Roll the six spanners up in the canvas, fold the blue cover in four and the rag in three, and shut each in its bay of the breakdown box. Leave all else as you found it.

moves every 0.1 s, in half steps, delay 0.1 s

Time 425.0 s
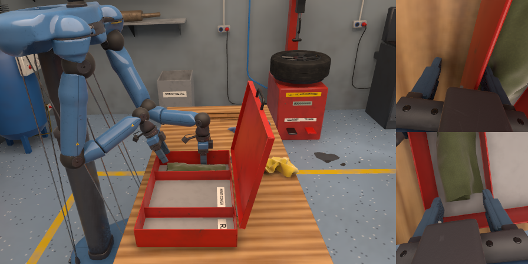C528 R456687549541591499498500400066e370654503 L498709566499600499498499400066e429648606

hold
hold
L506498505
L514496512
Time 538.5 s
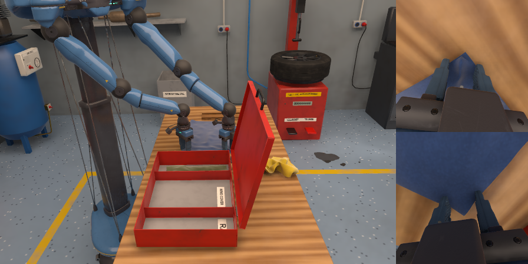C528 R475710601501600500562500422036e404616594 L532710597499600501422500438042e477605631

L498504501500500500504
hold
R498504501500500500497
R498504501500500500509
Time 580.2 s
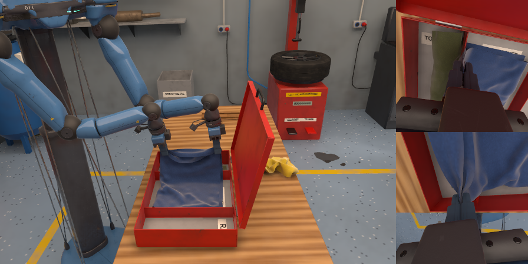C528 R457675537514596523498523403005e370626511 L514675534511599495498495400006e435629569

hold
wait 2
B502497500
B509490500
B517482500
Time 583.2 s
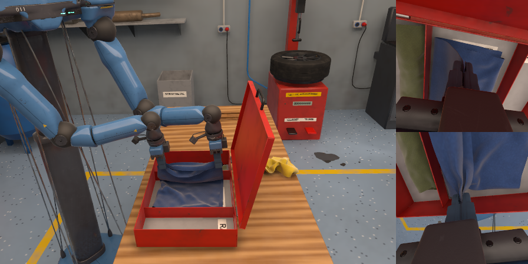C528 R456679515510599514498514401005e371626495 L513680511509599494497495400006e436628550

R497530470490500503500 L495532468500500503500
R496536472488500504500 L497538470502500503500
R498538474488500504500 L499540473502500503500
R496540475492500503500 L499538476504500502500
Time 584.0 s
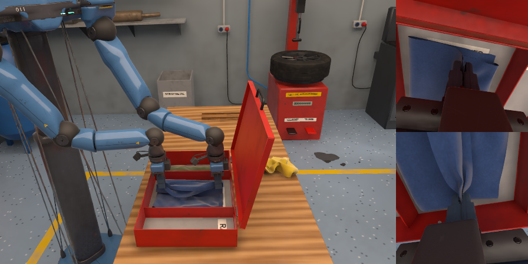C528 R455695502504600500498501400005e374624494 L512696499505600499497499400006e443622542

L499502498500500500500
hold
hold
hold
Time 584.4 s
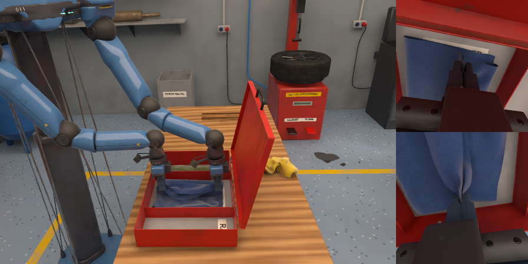C528 R455696502505600500497500400005e374624494 L512697498505600499497499400006e443621541

hold
R495508494 L498510494501500502500
R493518491500500503500 L494520489501500504500
R491526489 L493526485
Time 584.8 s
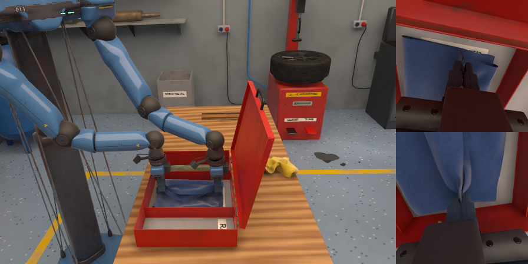C528 R454698501504600500497500400005e374624494 L512699497504600500497500400006e444621540

R491526489500500503500 L492528483501500504500
R493524491500500503500 L494524489499500506500
R494518492 L496518495
R496514495 L499514498
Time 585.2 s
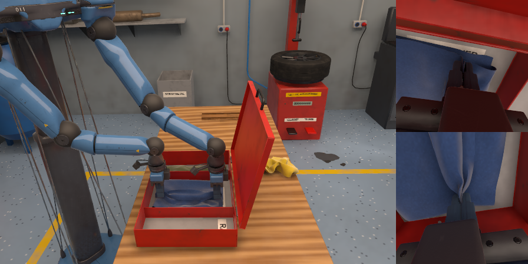C528 R453703499502600500498500400005e375624493 L510705494500600499497499400006e448617537

R499510498500500503518 L500510497501500502516
R499504496 L498504494
R500500490500500500530 L500500490500500500528
R500500487 L500498487
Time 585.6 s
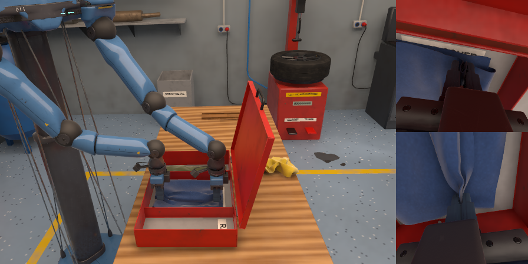C528 R452705497501600500498500400015e376623492 L510707493499600500497500400026e450614534

R499498486500500500532 L499498486500500500521
R501496484 L499500486
R501498484500500500516 L501498484500500500512
R500498487 L499498486
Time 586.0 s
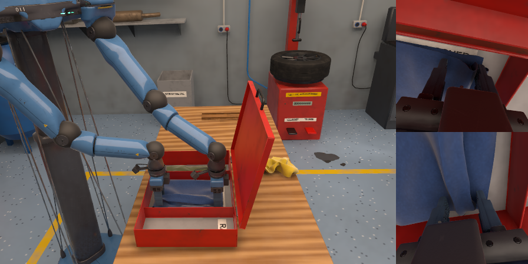C528 R453705494501600500498500400060e376623491 L510707490499600500497500400060e453610531

R497498487500500500512 L499496486500500500512
R497498487 L499496486
R499498488 L499496488
R499498493 L498498494
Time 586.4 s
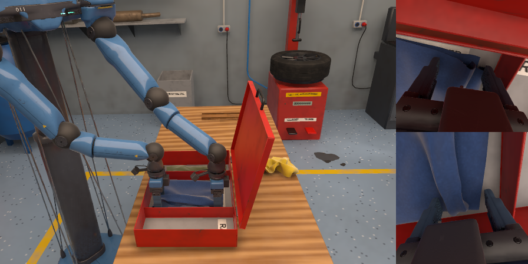C528 R452704491501600500498500400072e375624490 L510706487499600500497500400072e454608529

hold
hold
hold
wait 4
R516494505 L495494504
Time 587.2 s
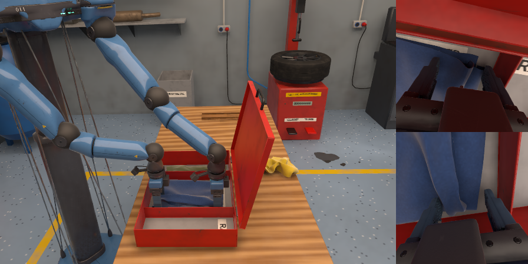C528 R452704491501600500498500400072e375624490 L510706486499600500497500400072e455607528

R532488508500500500486 L491488505500500500486
R522490508 L493492508
R506498508500500500471 L501496507498500501471
R499500506 L499500506
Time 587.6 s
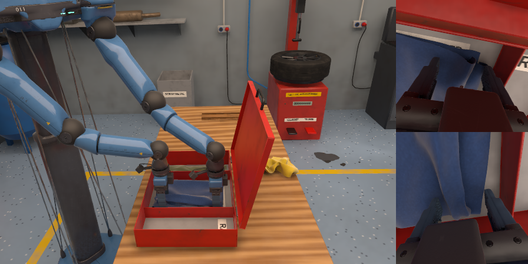C528 R457703492501600500498500400072e380620490 L509704488499600500497500400072e451612531

R499498506499500498460 L498500504500500500460
R499500506499500498469 L499498506502500499472
R499500506500500500469 L501498507500500500472
R499500506 L501500507
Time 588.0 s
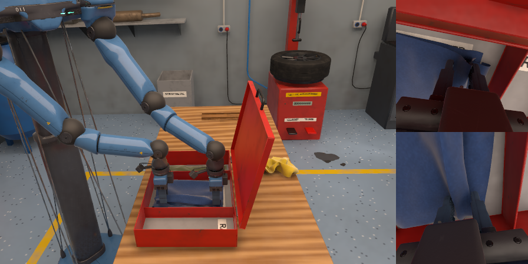C528 R457703493501600499498499400023e380621491 L509704489499600500497500400021e450613532

R499500506500500500492 L501500507500500500493
R499500506500500500493 L499500508500500500493
R499500506 L499500508
R500500503500500500495
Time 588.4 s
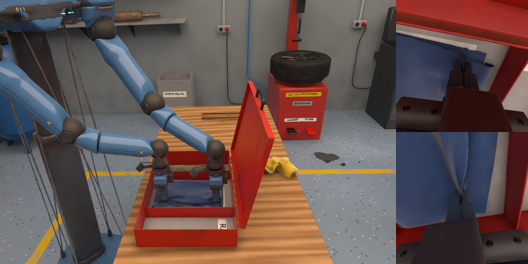C528 R457703495501600499498499400004e380620491 L509704490499600499497499400005e449614534

L498502501500500500495
L500502500
hold
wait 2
R501484502496500498500 L500486503493498498500
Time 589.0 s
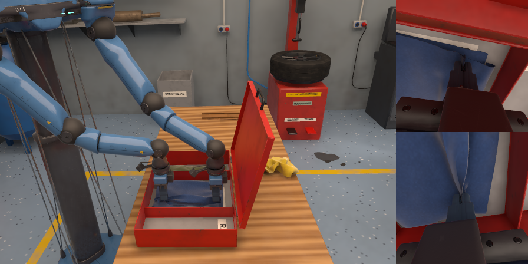C528 R457703495501600499498499400003e380620491 L509704491499600499497499400004e449615534

R502466503492500496500 L499468506486498495500
R499456508489500496500 L499456511481500495500
R498454514485500497500 L499448516476500496500
R501456517482500496500 L500450520475500497500
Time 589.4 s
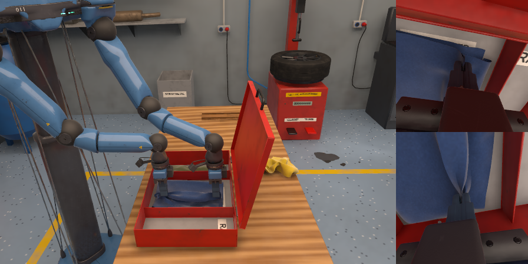C528 R457697495504600494497494400003e377623493 L509698492502600490498490401004e443622541

R502460519483500498500 L502456522476500498500
R502470519484500499500 L502468519480500500500
R502478516487500500500 L503480513483500501500
R501488507 L502490506490500500500
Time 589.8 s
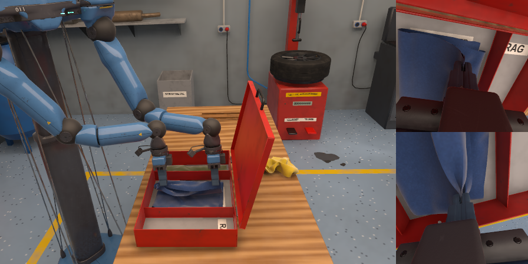C528 R457688500506598482497482402003e376623497 L509689496503596473497473404004e436627550

L500496503
hold
hold
hold
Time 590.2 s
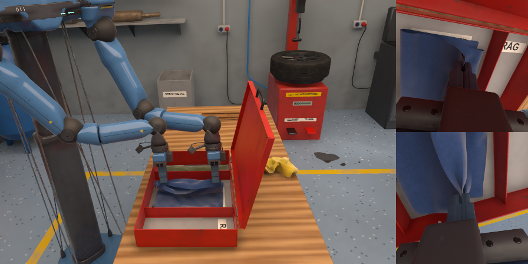C528 R457687501506598479497479402003e376623498 L509688497503595469497469405004e436628551

hold
R498496501500500500540 L500496500500500500540
R498494501500500500540 L502494499500500500540
R500496500500500500540 L500496497499500498540
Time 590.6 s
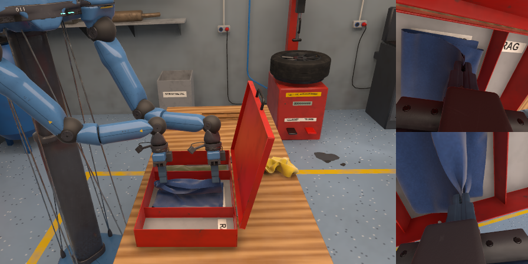C528 R457686501506598479497479402007e376623498 L510687497503595469497469405011e436628551

R500498500498500501540 L499498498500500500540
R500500500500500500540 L498500501500500500540
R500498500502498499540 L498498501500500500540
R496486501503498498529 L495488504504500499500
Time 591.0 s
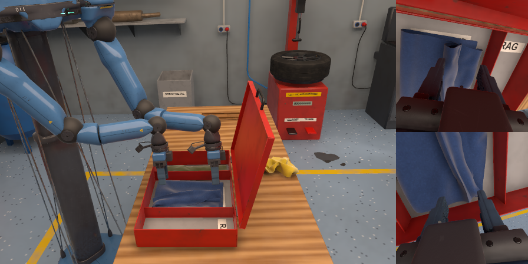C528 R457686501506598479498479402058e376623498 L509687497503595469497469405062e436628551

R491474505508500497500 L493472508510500500500
R488462507515500496500 L489460511516500501500
R485454507518500496500 L489452511517500499500
R485452504516500495500 L487450510517500499500
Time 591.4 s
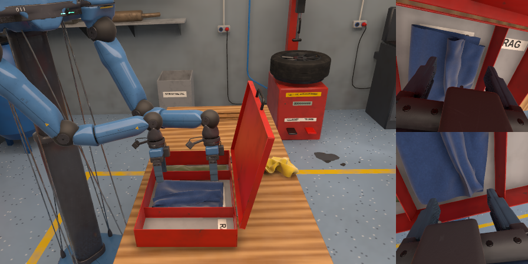C528 R455679502508599487498488401080e372625497 L508680499504597477497477403080e435628550

R486456501515500496500 L486454511517500499500
R490462500513500497500 L487464510516500501500
R493472501509500498500 L491474507511500501500
R497486500504500499500 L496486505
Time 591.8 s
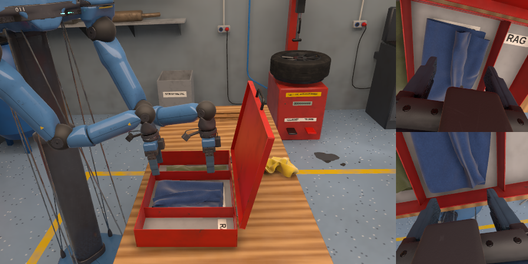C528 R452670502511599498498498400080e368627494 L505671501504599489497489401080e435628548

L498496501
L500500500502500499500
R501498502
hold
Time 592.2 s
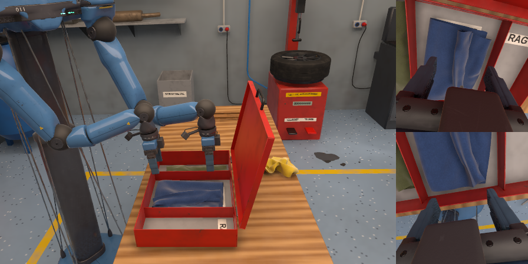C528 R452669502512599499498500400080e368627494 L505670502504599491497491400080e435628548

hold
hold
L503516500501500502492
L507534499502500503479
L510550497504500502500
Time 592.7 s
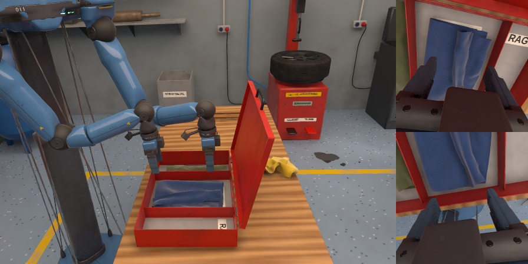C528 R452669502512599499498499400080e368627494 L505671502504600491497491400080e435627548

L513564497504500502464
L512576499504500502500
L510582500504500502500
L510576500504500502500
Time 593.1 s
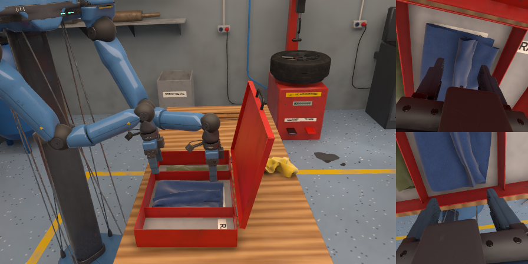C528 R452669502512599499498499400080e368627494 L508688501501600495498495400044e439625545

L508566501506500501500
L506552498504500502500
L502542496503500500500
L500528497503500500500
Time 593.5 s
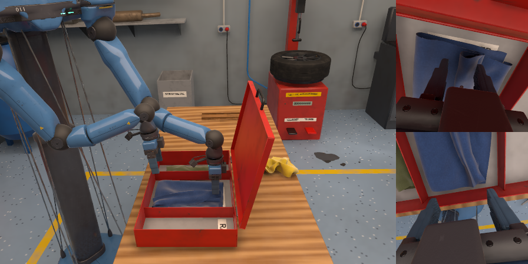C528 R452669502512599499498499400080e368627494 L509702501499600499498499400044e444621542

L500516500
L500508500
hold
hold
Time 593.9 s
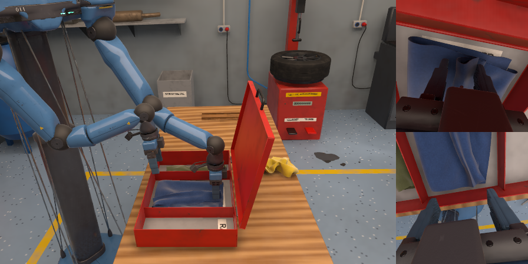C528 R452669502512599499498499400080e368627494 L510706501499600500498500400044e446620541

hold
L500500500500500500491
hold
L500498500
hold
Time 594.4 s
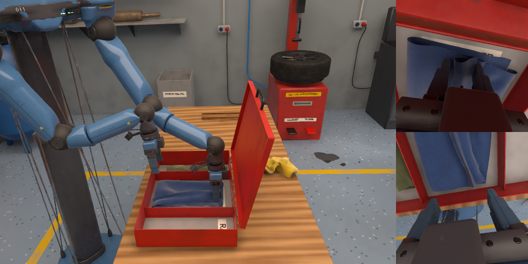C528 R452669502512599499498499400080e368627494 L510706501499600500498500400035e446620541

L500500500500500500490
L500500497
L499498493500500500492
L500498490
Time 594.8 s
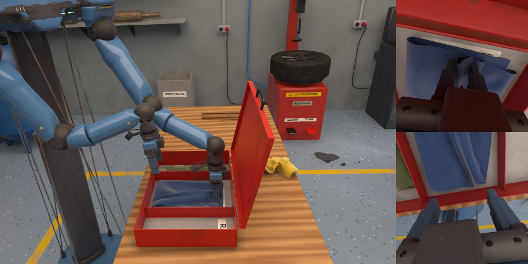C528 R452669502512599499498499400080e368627494 L510706500499600500498500400019e446620540

L500500490500500500492
L500500490
L498500491500500500495
L498500491
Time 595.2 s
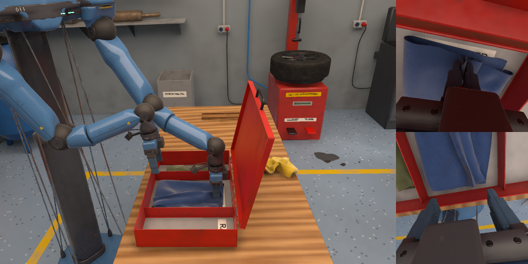C528 R452669502512599499498499400080e368627494 L510706498499600500498500400004e447618539

L500500490
L500500490
L498500491
L498500494
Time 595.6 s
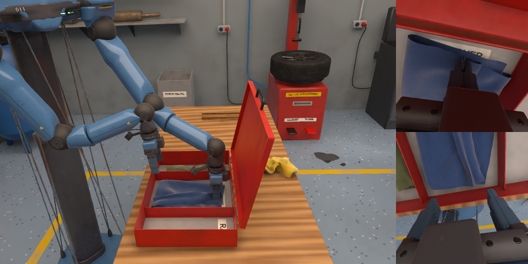C528 R452669502512599499498499400080e368627494 L510706496499600500498500400004e448617537

hold
L500500500
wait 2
L499494496
L500486490
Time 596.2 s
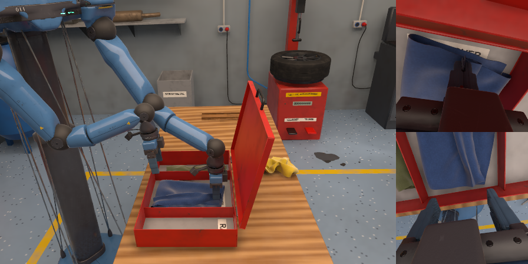C528 R452669502512599499498499400080e368627494 L509706495499600500498500400004e448617537

L499482483
L497484477
L496488472
L495492471
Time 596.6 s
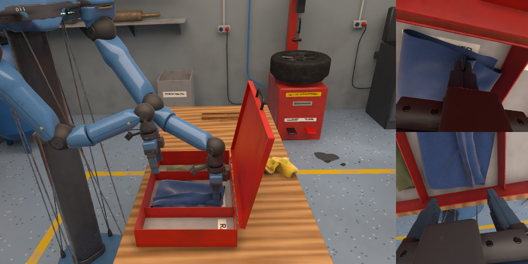C528 R452669502512599499498499400080e368627494 L509702491499600500498500400004e448616535

L495500471
L496508472
L498512478
L500512487
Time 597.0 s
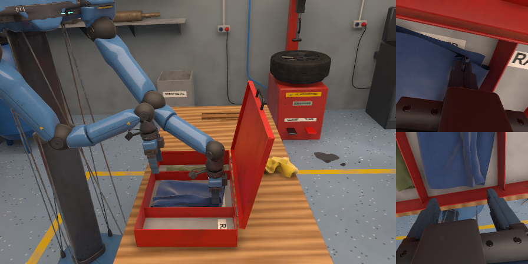C528 R452669502512599499498499400080e368627494 L508703485499600500498500400004e450612530

L501510494
L499510498
hold
hold
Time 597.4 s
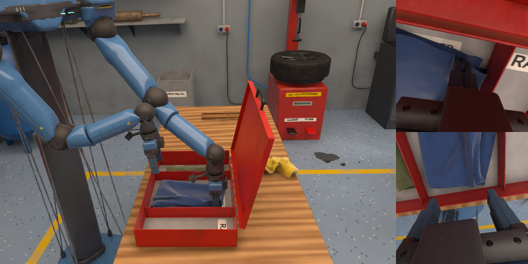C528 R452669502512599499498499400080e368627494 L508705484499600500498500400004e454607527

hold
R498506481500494500500
R498512461498488501500
R499516443498482501500
